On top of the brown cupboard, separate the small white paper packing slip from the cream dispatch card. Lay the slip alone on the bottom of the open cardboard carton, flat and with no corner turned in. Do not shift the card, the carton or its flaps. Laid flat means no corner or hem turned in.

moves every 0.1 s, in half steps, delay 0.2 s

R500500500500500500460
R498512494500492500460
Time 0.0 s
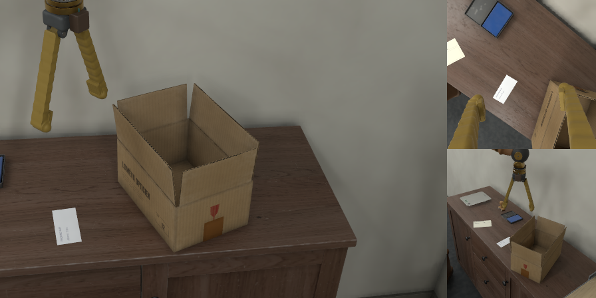C536 R436697548500600500556500583140

R497534481500478500460
R496548474500470500500
R496552474500468500460
R498552473500466500460
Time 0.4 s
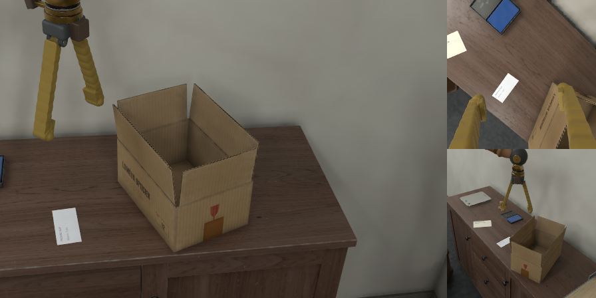C536 R436702546500600500547500588133

R497554471500466500460
R497554471500466500465
R498552473500468500500
R498554473500468500500
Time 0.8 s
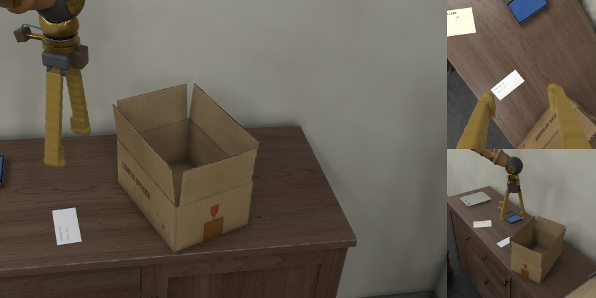C536 R435714540500600500523500597098

R497558471500466500500
R496556474500468500500
R497552479500472500500
R498536486499482498500
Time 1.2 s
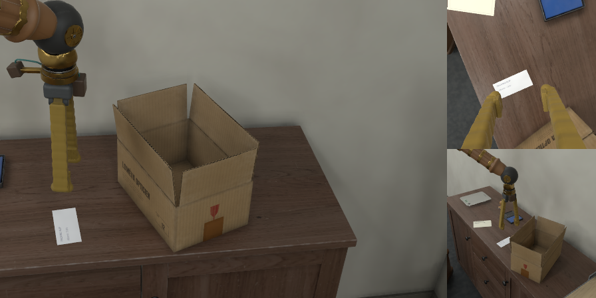C536 R435727534500600500497500600076

R499514493
R499500498500498500500
hold
R500500500
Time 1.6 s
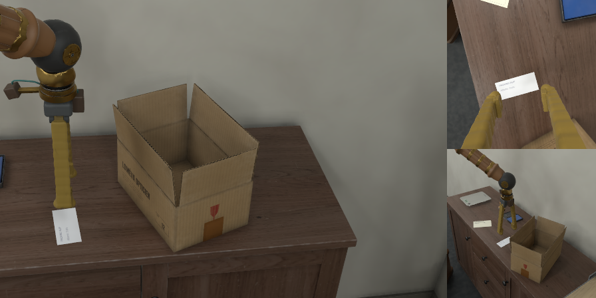C536 R434733531500600500486500599076

R500518494500496500500
R498546489500486500500
R495562485500482500500
R497564487500484500500
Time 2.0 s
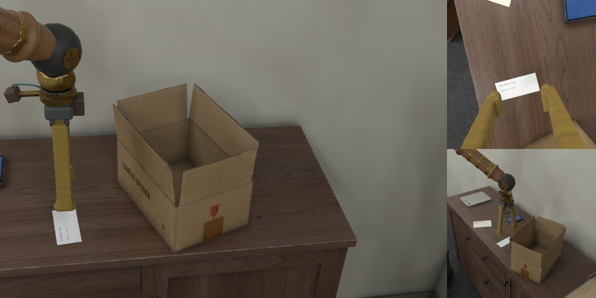C536 R434736530500600500483500599076

R498556491500490500500
R499544496502494499500
R500532497
R502526499500500500487
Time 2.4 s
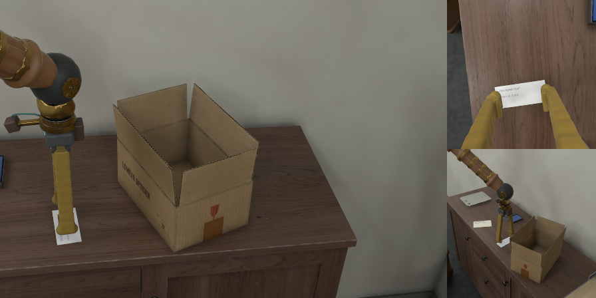C536 R433749528500600500473500596076

R500518500
R500508500
R500506500
hold
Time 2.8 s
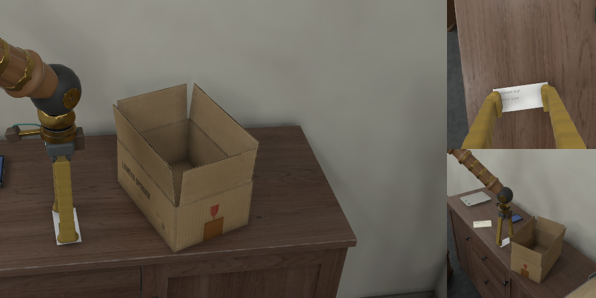C536 R434754528500600500472500596076

hold
hold
hold
hold
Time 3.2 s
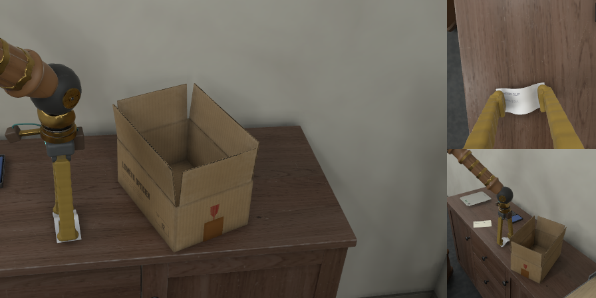C536 R434754528500600500472500596064

R499500498
R499492498500500500490
R500488500500500500490
R500490500500500500490
R500494500
R500496500500500500490
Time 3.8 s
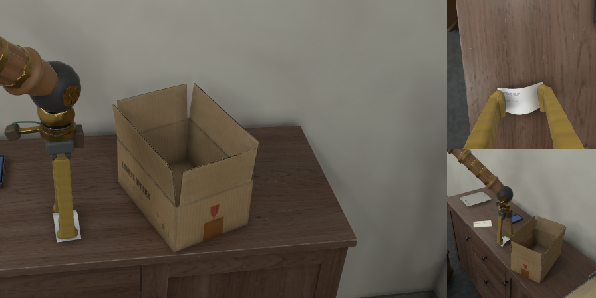C536 R434752528500600500472500596063

hold
hold
R500496500500500500493
R500492500
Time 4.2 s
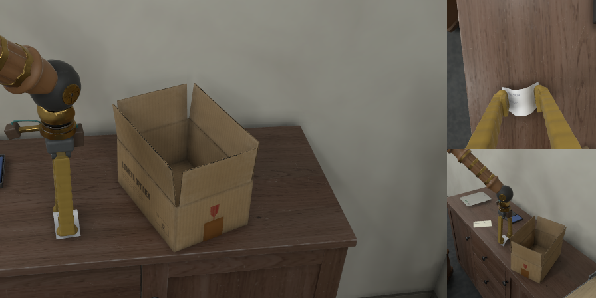C536 R434752528500600500472500596050

R500482500
R500472500
R503460500500498500500
R506452500
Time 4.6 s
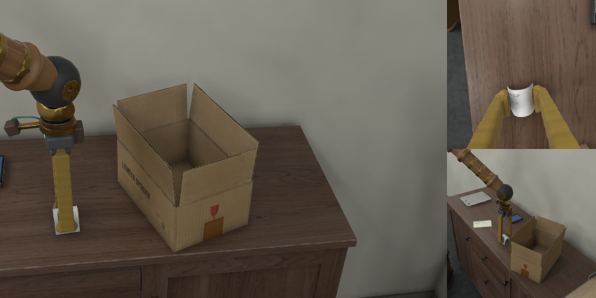C536 R434749528500600500472500596043

R511436504500496500500
R518422506500496500500
R525412505501494502500
R529404507503492500500
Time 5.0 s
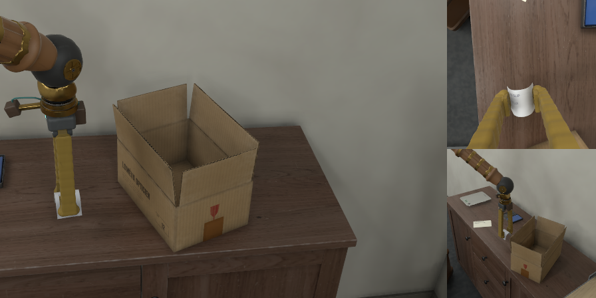C536 R435737529500600500470500595043

R532402510502492499500
R535404510500492500500
R538404510501490502500
R542404512501490502500
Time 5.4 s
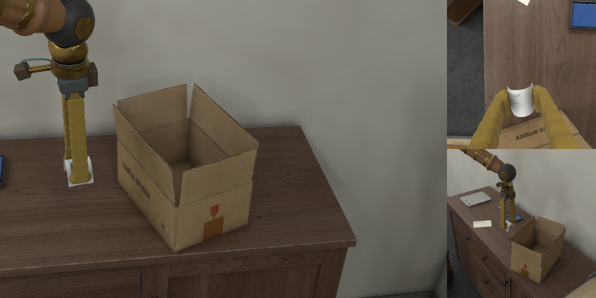C536 R442716530500600502465498594043

R547410515500490500500
R552418518500490500500
R565430526500492500500
R578446533499492498500
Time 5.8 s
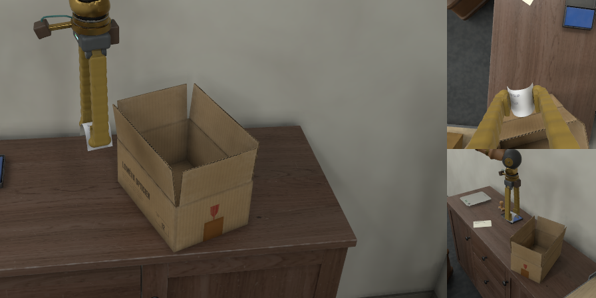C536 R452695533499600502457497590043

R588466538499492498500
R592482543499492498500
R594496546499492498500
R594504546499494498500
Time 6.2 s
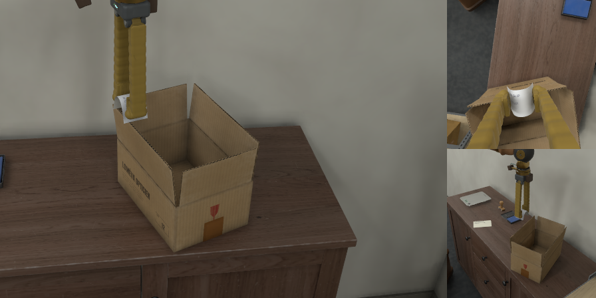C536 R469684540499600502452498588043

R590512541499496498500
R581516536500496497500
R562524529500496497500
R542530522
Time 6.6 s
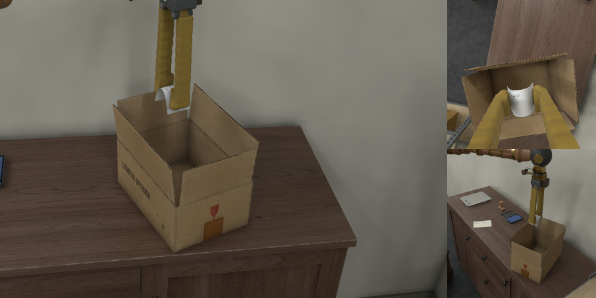C536 R489684550499600501448499585043

R522522513499498498500
hold
hold
hold
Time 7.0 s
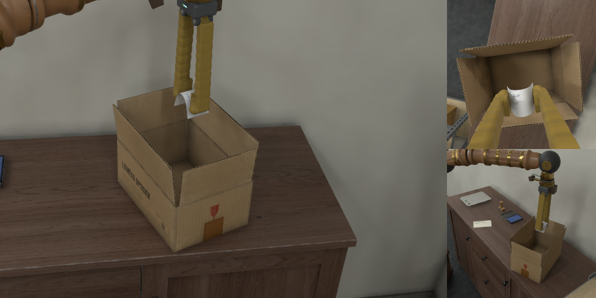C536 R497689554499600500446500584043

R500532500
R498566501
R497588503502502499500
R497596503
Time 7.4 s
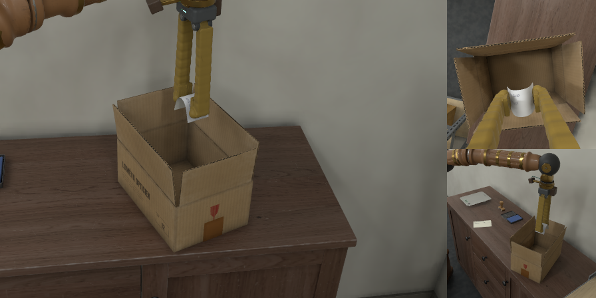C536 R497694553500600500446500584043

R497602503
R496602501
R496600501
R498600501
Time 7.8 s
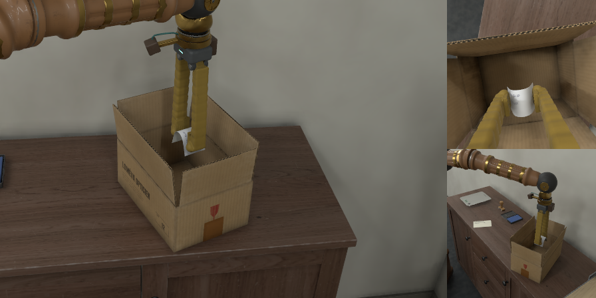C536 R496715554500600500447500585043

R500594500
R500584500
R500568500
R500554500
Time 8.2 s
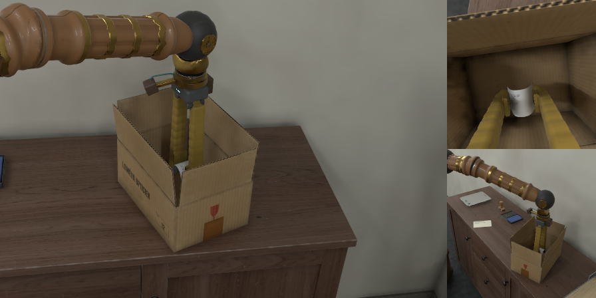C536 R496737554500600500447500585043

R500538500
R500530500500500500540
R500516500500500500540
R500506500500500500540
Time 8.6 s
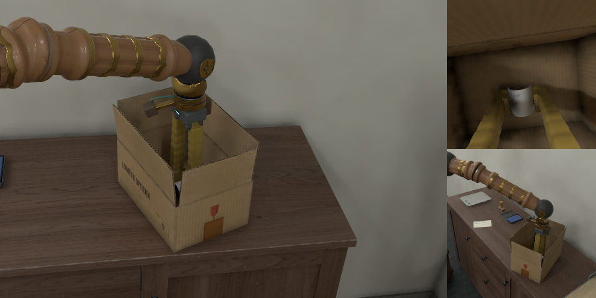C536 R496748554500600500447500585043

R500498500500500500540
hold
hold
hold
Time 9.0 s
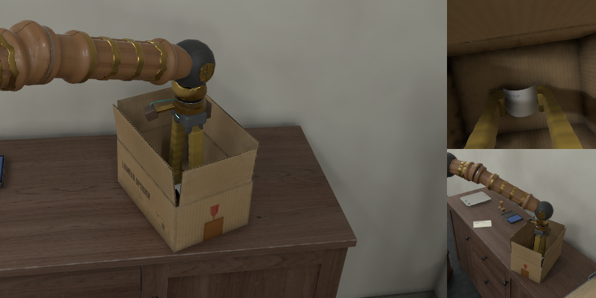C536 R496750554500600500447500585063

hold
hold
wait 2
R500474500
R500448500
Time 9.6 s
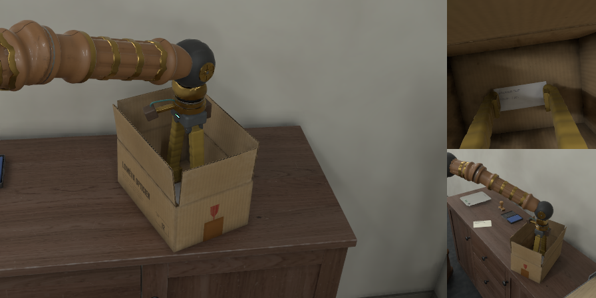C536 R496750554500600500447500585084

R499426498
R499414498
R500400500
R500396500
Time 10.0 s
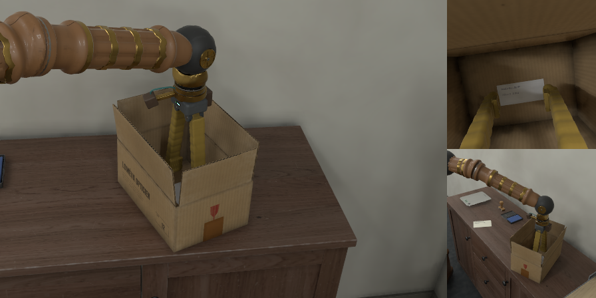C536 R496740554500600500447500585084

R500392500
R499392498
R499394498
R500396500
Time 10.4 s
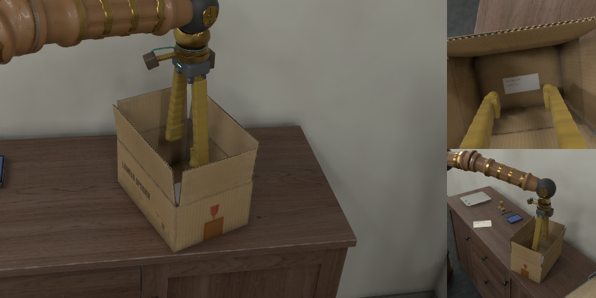C536 R496717554500600501447500585084

R500408500
R500424500
R500458500
hold
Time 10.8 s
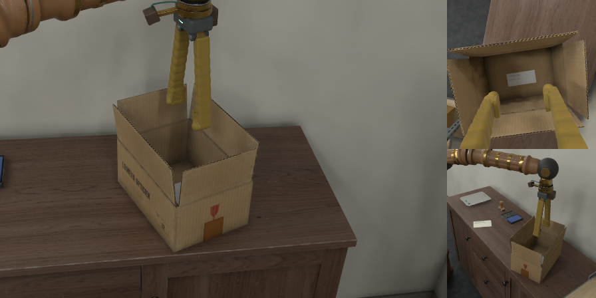C536 R496694554500600501447500585084

hold
hold
hold
hold
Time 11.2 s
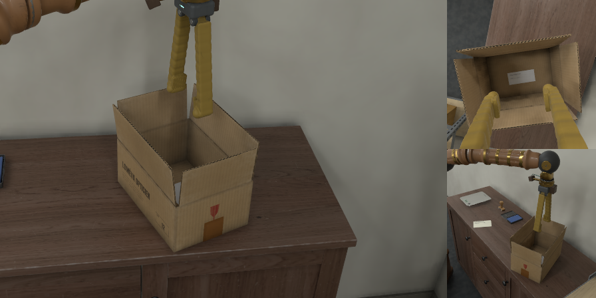C536 R496689554500600500447500585084

R500498500
hold
hold
hold
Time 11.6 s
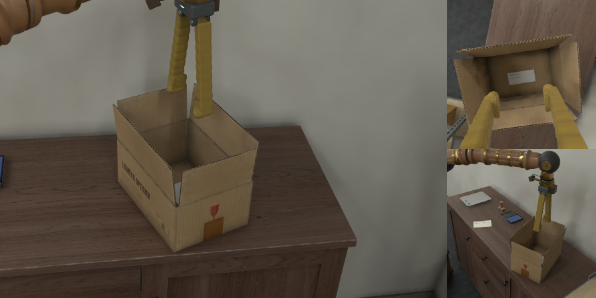C536 R496689554500600500447500585084

hold
hold
hold
